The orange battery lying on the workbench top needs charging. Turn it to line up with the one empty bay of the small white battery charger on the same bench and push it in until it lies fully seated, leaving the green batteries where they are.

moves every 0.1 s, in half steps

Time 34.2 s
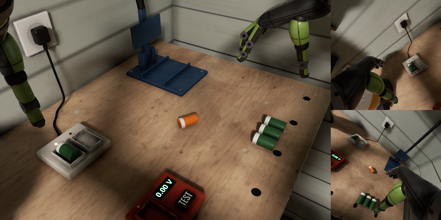C539 R546567364500600500419500558096t515488623i521606624m504606625r487607622l472604602e622567364 L445554320500600500581500442096t515512623i521394624m504394625r487393622l472396602e455530233

R499498497t500501500i500499500m500499500r500499500l500499500 L502498496
R496498498500498500500t500512501i500488501m500488500r500488500l500491505
R492500498500496500500t500511501i500487501l500492504e508486497
R482502500500492500500t500514501i500487501m500488500r500489500e515474496 L499498497
R474506503502488501500t500506500i500495500m500495500l501495502e502486501
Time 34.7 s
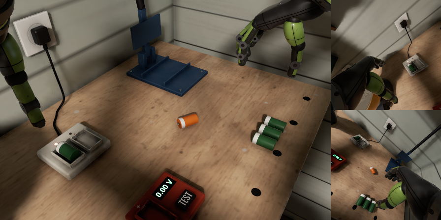C539 R543568365500600500416500554075t515502624i521591626m504593625r488594622l473594608e624564363 L445554320500600500581500442096t515512623i521394624m504394625r487393622l472396602e455530233

R466510506502484501500t500506500i500496500m500495500r500495500l500495502e478510509
R460514509500480500500i500497500m500495500r500495500l500497501e457528515
R453516510500476500500t500511500i500496500m500497500
R448518511500474500500t500501500i500501500m500499500
R448520511501472503500t500511500i500495500m500497500
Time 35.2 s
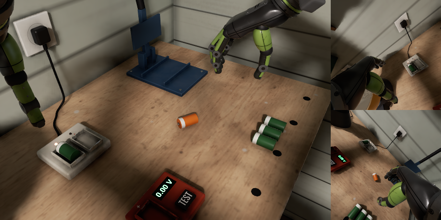C539 R530573368500600500406500535063t515510624i521587626m504588625r488588622l473587610e613570367 L445554320500600500581500442096t515512623i521394624m504394625r487393622l472396602e456530233

R448524511501468503500t500496500i500501500m500499500
R452528512500466500500
R454530513500466500500
R457534510502468501500
R461534508502468501500
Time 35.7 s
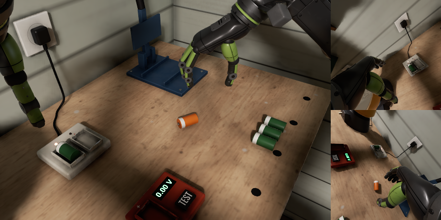C539 R517582372500600500400500504066t515507624i521587626m504587625r488588622l473587610e601578368 L445554320500600500581500442096t515512623i521394624m504394625r487393622l472396602e456530233

R466534506502466501500
R471534506501466503500
R476536504500468500500
R479534501500472500500
R482530500502474501500
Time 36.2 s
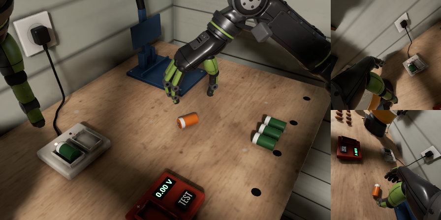C539 R510592374500600500404499474066t515507624i521587626m504587625r488588622l473587610e594583367 L445554320500600500581500442096t515512623i521394624m504394625r487393622l472396602e456530233

R487530498502476501500
R493528497500480500500
R496524498500482500500
R498516499500486500500
R498508499500492500500
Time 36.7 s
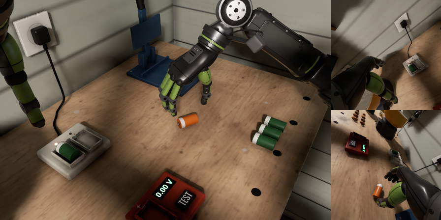C539 R508599374500600500410499457066t515507624i521587626m504587625r488588622l473587610e590586366 L445554320500600500581500442096t515512623i521394624m504394625r487393622l472396602e456530233

R499502497
hold
hold
hold
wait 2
R502494496
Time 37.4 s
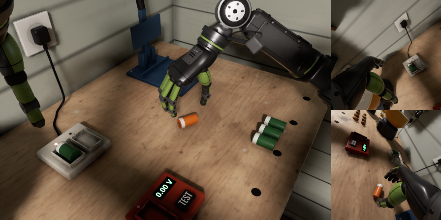C539 R508600374500600500410499457066t515507624i521587626m504587625r488588622l473587610e590586366 L445554320500600500581500442096t515512623i521394624m504394625r487393622l472396602e456530233

hold
hold
hold
R500502496
R500506496
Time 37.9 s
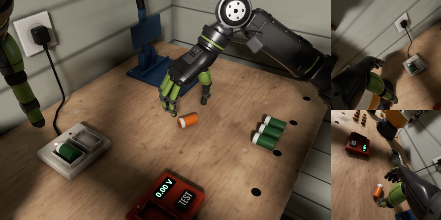C539 R508600374500600500410499457066t515507624i521587626m504587625r488588622l473587610e590586366 L445554320500600500581500442096t515512623i521394624m504394625r487393622l472396602e456530233

R502514496
R501520498
R500524500
R500524500
R499524497
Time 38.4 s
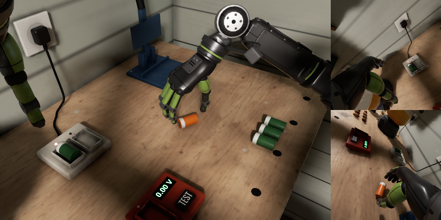C539 R508606375500600500410500457066t515507624i521587626m504587625r488588622l473587610e592589365 L445554320500600500581500442096t515512623i521394624m504394625r487393622l472396602e456530233

R499522497
R499516497
R501510498
hold
hold
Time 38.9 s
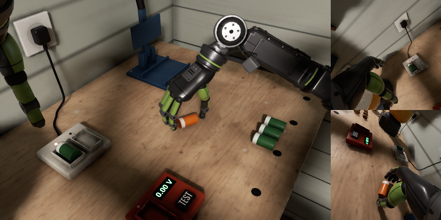C539 R508610375500600500410499457066t515507624i521587626m504587625r488588622l473587610e593590364 L445554320500600500581500442096t515512623i521394624m504394625r487393622l472396602e456530233

hold
Rt500512500i500489500m500488500r500488500l499492499
R501498498
Rt500511500i500489500m500489500r500489500l500492499
Rt500503500i500499500m500499500l500496500
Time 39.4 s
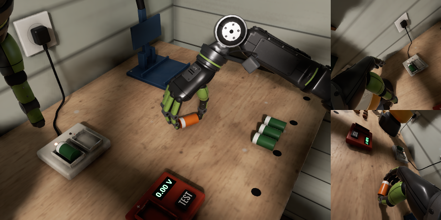C539 R508610375499600500410499457047t515515625i521578626m504577626r488577622l472579609e593590364 L445554320500600500581500442096t515512623i521394624m504394625r487393622l472396602e456530233

Rt501512498i500496499m500498499
Rt501522495i500491498m500495498
Rt502525494i500488498m500493498
Rt501525494i499484497m500489497r500498500l500499500
Rt501523494r500496500l500497500
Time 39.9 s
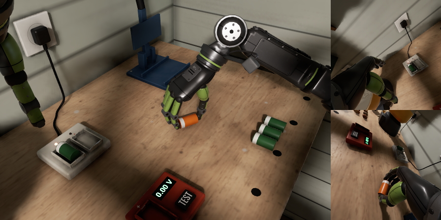C539 R508610375500600500410499457045t515519624i521579625m504579625r488574622l473576610e593590364 L445554320500600500581500442096t515512623i521394624m504394625r487393622l472396602e456530233

hold
Rm501489498
hold
hold
R500494496
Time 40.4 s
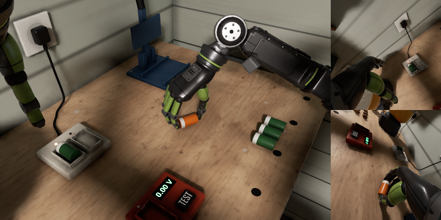C539 R508610375500600500410499457044t515519624i520578625m504578625r488571622l473573610e593590364 L445554320500600500581500442096t515512623i521394624m504394625r487393622l472396602e456530233

R500490496
R499484497
R497480496
R495476496
R492472494500504500500
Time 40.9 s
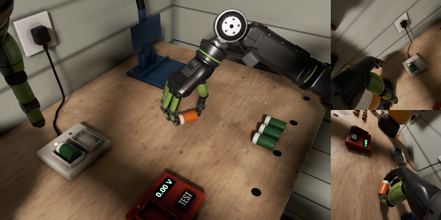C539 R507607374500600500410499457044t515519624i521578625m504578625r488571622l473573610e591589365 L445554320500600500581500442096t515512623i521394624m504394625r487393622l472396602e456530233

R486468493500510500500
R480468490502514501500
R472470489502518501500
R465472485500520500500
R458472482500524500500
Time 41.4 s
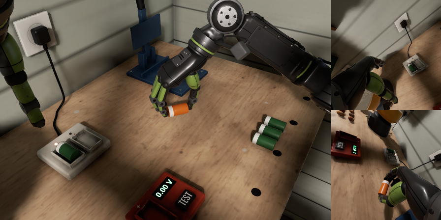C539 R500599372499600500404500470044t515519624i521578625m504578625r488571622l473573610e585587366 L445554320500600500581500442096t515512623i521394624m504394625r487393622l472396602e456530233

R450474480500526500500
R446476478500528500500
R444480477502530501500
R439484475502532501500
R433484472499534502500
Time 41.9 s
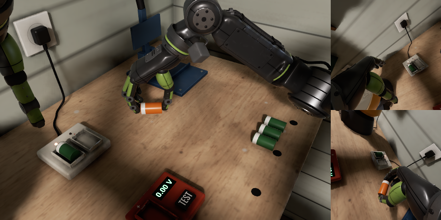C539 R485594367500600500400500498044t515519624i520578625m504578625r488571622l473573610e572585365 L445554320500600500581500442096t515512623i521394624m504394625r487393622l472396602e456530233

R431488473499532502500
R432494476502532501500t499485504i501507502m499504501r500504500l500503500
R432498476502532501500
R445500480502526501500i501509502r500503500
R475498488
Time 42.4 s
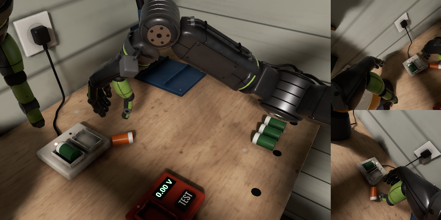C539 R466593361499600500404499527037t515521624i521573625m504574625r488575622l472576610e555583359 L445554320500600500581500442096t515512623i521394624m504394625r487393622l472396602e456530233

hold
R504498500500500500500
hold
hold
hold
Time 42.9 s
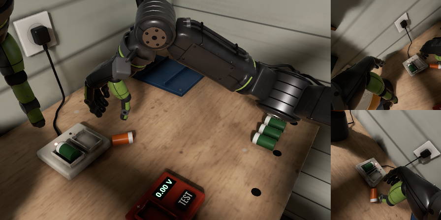C539 R466593361500600500404500529039t515520625i521574625m504574625r488575622l472576610e554583359 L445554320500600500581500442096t515512623i521394624m504394625r487393622l472396602e456530233

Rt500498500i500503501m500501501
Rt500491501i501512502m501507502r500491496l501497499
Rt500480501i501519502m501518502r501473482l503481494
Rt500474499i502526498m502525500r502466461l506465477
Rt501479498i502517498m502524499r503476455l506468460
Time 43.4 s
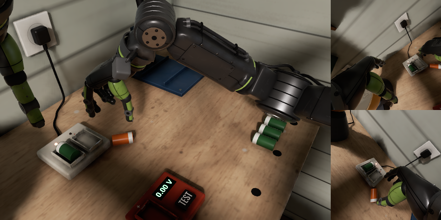C539 R466593361500600500404500528076t515501626i522594627m505591627r489547602l476555602e554583359 L445554320500600500581500442096t515512623i521394624m504394625r487393622l472396602e456530233

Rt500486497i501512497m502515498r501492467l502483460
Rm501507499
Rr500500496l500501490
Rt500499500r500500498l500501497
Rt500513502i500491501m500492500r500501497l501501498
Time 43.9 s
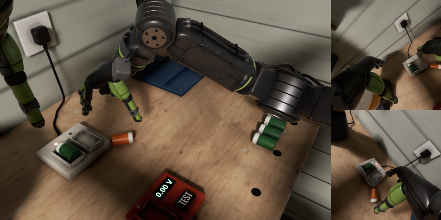C539 R466593361500600500404500528096t515487623i523605625m507606626r490539569l478539561e554583359 L445554320500600500581500442096t515512623i521394624m504394625r487393622l472396602e456530233

R501498498500502500500t500517502i500488501m500488500r500501497
R504498497500506500500t500514501i500488500m500489500
R504498497501510498500i500491499m500488500
R504500497503514499500t500506500i500490500m500488500
R504500495503516499500i500488500m500488500
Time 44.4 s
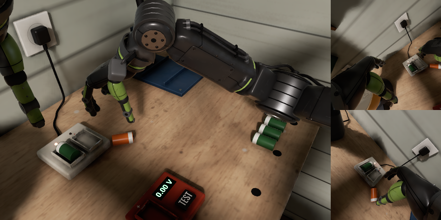C539 R466593361500600501406500535067t515506627i523587625m506588626r490540567l479539560e554583359 L445554320500600500581500442096t515512623i521394624m504394625r487393622l472396602e456530233

R506502496501520498500t500500498i500489500m500489500
R506502496501522498500t500507499i500495500m500495500
R506504496501524498500t500510500i500497500m500496500
R504504495503528499500t501500500
R504504495504530497500t501505500i500494500m500494499r500500498l500500499
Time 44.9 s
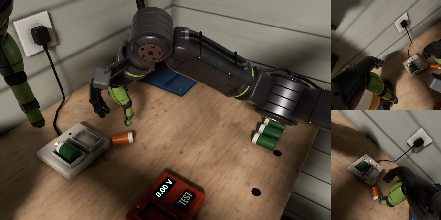C539 R468595361502600502417500556048t515514625i523577625m506577626r490540567l479539560e552584358 L445554320500600500581500442096t515512623i521394624m504394625r487393622l472396602e456530233

R504504495504530497500t500500499i500499500m500499500r500500499
R505504498502530496500t500512499i500496500m500496499r500500498l500500499
R506506496502530496500t499503500i500503500m500502500r500500501l500499500
R506506496504532497500t500501500
R504506497504532497500l500500501
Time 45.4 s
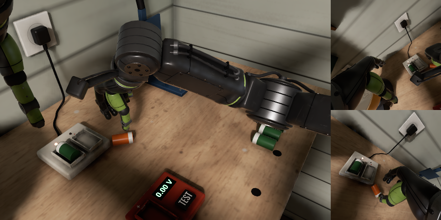C539 R469597360505600503437501577042t515519624i523576626m506575625r490540566l479539559e548585355 L445554320500600500581500442096t515512623i521394624m504394625r487393622l472396602e456530233

R503508499504532497500
R503510499501530498500
R504508497501528498500
R504508497504526497500
R503508499504524497500e485488495
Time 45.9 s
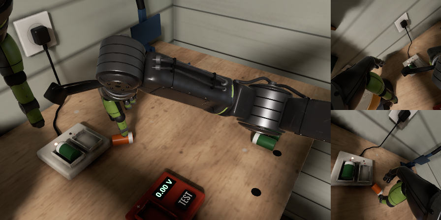C539 R470600360508600503461500592044t515517624i523577625m506576625r490540566l478539560e543585351 L445554320500600500581500442096t515512623i521394624m504394625r487393622l472396602e456530233

R501508498501522498500e490470506
R502506501501520498500e495464511
R502504501501516498500e496468509
R503502499501514498500e497476505
R503500499500510500500e496482503
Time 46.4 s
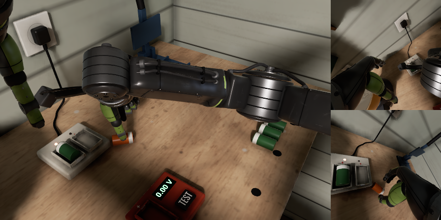C539 R470602360510599503478500598044t515517624i523577625m506576625r490540566l478539560e541577353 L445554320500600500581500442096t515512623i521394624m504394625r487393622l472396602e456530233

Re498486504
R501500498500502500500
hold
hold
hold
hold
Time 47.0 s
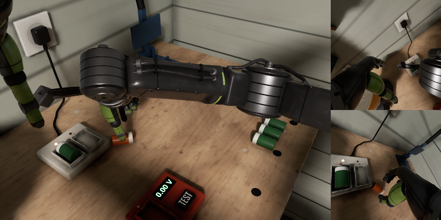C539 R470602360510599502481500598044t515517624i523577625m506576625r490540566l478539560e541576353 L445554320500600500581500442096t515512623i521394624m504394625r487393622l472396602e456530233

R501502498
R501506498
R501508498
R501510498
R501510498
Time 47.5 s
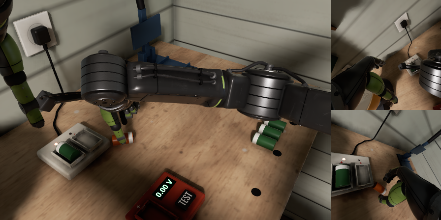C539 R470605360511599502481500598044t515517624i523577625m506576625r490540566l478539560e541577353 L445554320500600500581500442096t515512623i521394624m504394625r487393622l472396602e456530233

R500508500
R498508499
R499508497
R501508498
R501508498
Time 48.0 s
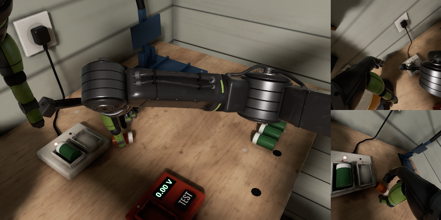C539 R469608360511599502481500598044t515517624i523577625m506576625r490540566l478539560e541578353 L445554320500600500581500442096t515512623i521394624m504394625r487393622l472396602e456530233

R501508498
R501508498
R501508498
R501506498
R501506498
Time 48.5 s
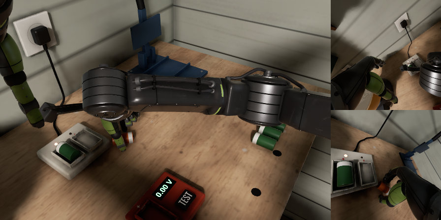C539 R469611360510599502481500598044t515517624i523577625m506576625r490540566l478539560e542580352 L445554320500600500581500442096t515512623i521394624m504394625r487393622l472396602e456530233

R503504499
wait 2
R501498498
hold
Rt500510500i500490500m500491500
Rt500512500i500488500m500488500
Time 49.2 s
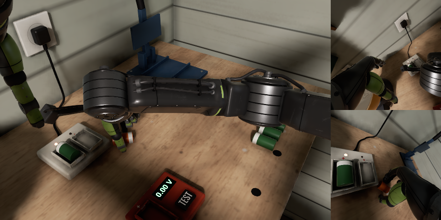C539 R469611360510599502481500598041t515519624i523575626m506575625r490540566l478539560e542580352 L445554320500600500581500442096t515512623i521394624m504394625r487393622l472396602e456530233

Rt500511500i500487500m500488500
Rt500509500i500494500m500495500
Rt500498500i500499500m500499500
Rt500503499i500498499m500498499r500500499l500500499
Rt501508497i499495498m500496498r500500497l501500497
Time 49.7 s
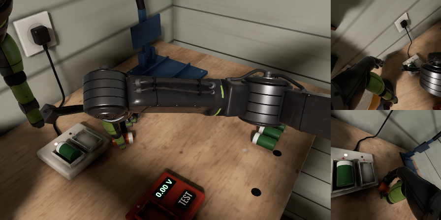C539 R469611360510599502481500598023t515527624i524565626m506565625r490540566l478539560e542580352 L445554320500600500581500442096t515512623i521394624m504394625r487393622l472396602e456530233

Rt501513497i499494498m500495498
Rr500500497l501501497
Rt501512497i500493498m499494498r500500497l501500498
Rr500500497l500500498
Rr500500497l500500498
Rr500500497l500500498
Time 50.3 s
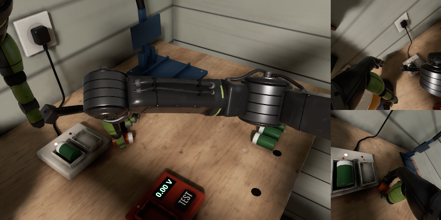C539 R469611360510599502481500598021t515529624i524564625m506564625r490540560l479540554e542580352 L445554320500600500581500442096t515512623i521394624m504394625r487393622l472396602e456530233

hold
R503494499r500501497l500501498
R503492499
R503488499
R503486499m500494498r500501499l500501499
R503482499
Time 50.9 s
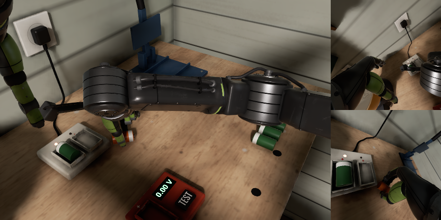C539 R469610361510599502481500598021t515529624i524564625m506564625r490541557l478541552e542580353 L445554320500600500581500442096t515512623i521394624m504394625r487393622l472396602e456530233

R503482499
R503482499r499501499
R503484499
R504488497
R504492497
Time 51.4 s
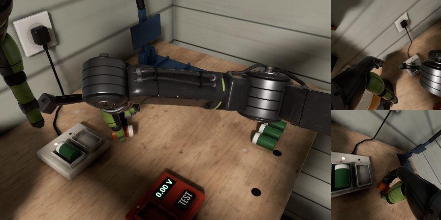C539 R470606361510599502481500598021t515529624i524564625m506564625r490542556l478542551e542578353 L445554320500600500581500442096t515512623i521394624m504394625r487393622l472396602e456530233

hold
hold
hold
hold
R501496498500498500500
hold
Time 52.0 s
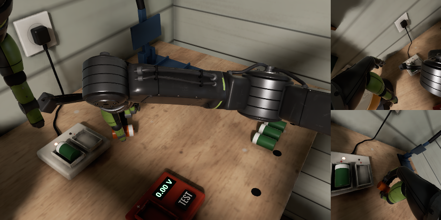C539 R470606361511599502480500598021t515529624i524564625m506564625r490542556l478542551e542578353 L445554320500600500581500442096t515512623i521394624m504394625r487393622l472396602e456530233

R501494498502496501500
R501494498502492501500
R501494498500488500500
R501492498500488500500
R501492498500486500500
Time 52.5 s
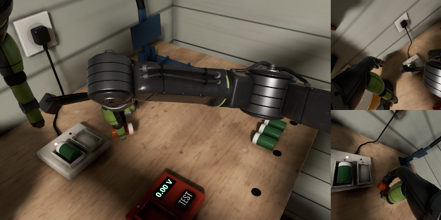C539 R470604361510599504471499596021t515529624i524564625m506564625r490542556l478542551e543578354 L445554320500600500581500442096t515512623i521394624m504394625r487393622l472396602e456530233

R500492500500482500500
R498492499500480500500
R499490497500480500500
R499488497500478500500
R498488499499476502500
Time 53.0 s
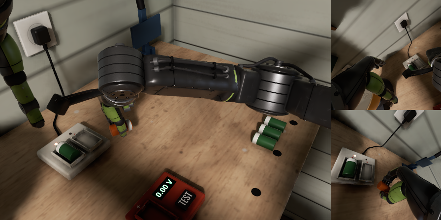C539 R469602361509599506452500588021t515529624i524564625m506564625r490542556l478542551e546577357 L445554320500600500581500442096t515512623i521394624m504394625r487393622l472396602e456530233

R497488496499474502500
R495490496500474500500e514490511
R495490496500472500500
R495488496500470500500
R495490496500468500500
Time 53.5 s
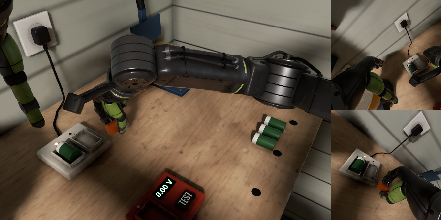C539 R467600360508599508430500572021t515529624i524564625m506564625r490542556l478542551e551575360 L445554320500600500581500442096t515512623i521394624m504394625r487393622l472396602e456530233

R493490497500468500500
R493492497500468500500
R491490496499466502500
R491492496499466502500
R491494496500466500500
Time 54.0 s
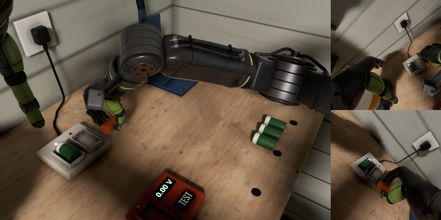C539 R465599360505599509411500546021t515529624i524564625m506564625r490542556l478542551e554575362 L445554320500600500581500442096t515512623i521394624m504394625r487393622l472396602e456530233

R489494495500466500500t502512497i498493498r500501500l500500499
R488492497499464502500
R488494497499464502500
R487496494502464501500
R487498494502464501500
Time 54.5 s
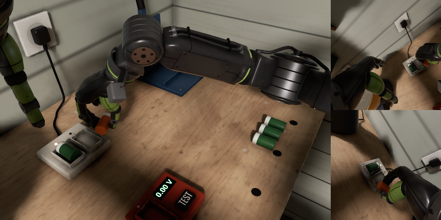C539 R461598359501599511401500513021t516528624i523564625m506564625r490543556l478542551e555575362 L445554320500600500581500442096t515512623i521394624m504394625r487393622l472396602e456530233

R487496494500466500500
R489498495500466500500
R489498495499464502500
R489498495499466502500
R489500495500466500500
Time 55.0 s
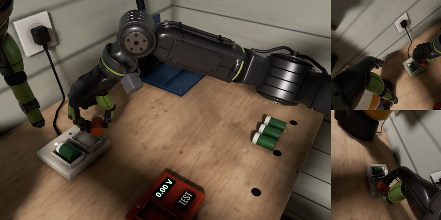C539 R457599358497599510402499480021t516528624i523564625m506564625r490543556l478542551e553575361 L445554320500600500581500442096t515512623i521394624m504394625r487393622l472396602e456530233

R489500495500466500500
R489500495500468500500
R491500496500470500500
R492502494500470500500
R494502495502470501500
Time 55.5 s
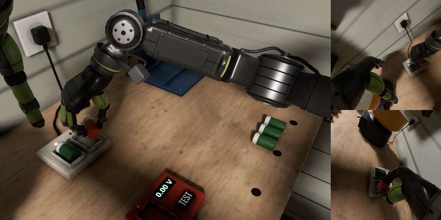C539 R454600358495599509413499451021t516528624i523564625m506564625r490543556l478542551e547573358 L445554320500600500581500442096t515512623i521394624m504394625r487393622l472396602e456530233

R494502495502472501500
R495500496500474500500
R495500496500476500500
R497500496500478500500t500512496m500495498
R497500496500478500500
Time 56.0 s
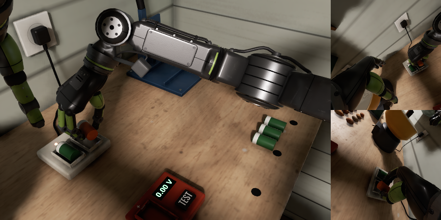C539 R452601357493599507427499432020t516528624i523564625m506564625r490543556l478542551e542571355 L445554320500600500581500442096t515512623i521394624m504394625r487393622l472396602e456530233

R497498496500480500500
R497500496500482500500
R497500496500484500500
R497500496502488501500
R499498497502490501500
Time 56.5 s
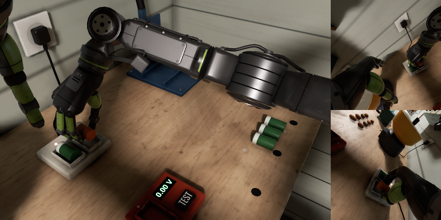C539 R451601357491599506438499421020t515528624i523564625m507564625r490543556l478542551e536568351 L445554320500600500581500442096t515512623i521394624m504394625r487393622l472396602e456530233

R501498498501492498500
R503498499501494498500
R502498496500496500500
hold
hold
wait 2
